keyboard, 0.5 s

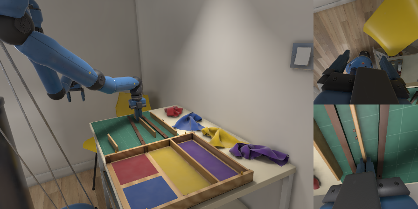R -141 469 1208, 0 100 0, -91 0 -41, 8. L -633 416 1535, -1 100 1, 100 0 2, 94. Base. Camera 1286, -2 31 95, 100 7 0

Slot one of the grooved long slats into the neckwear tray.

R> r15 x7
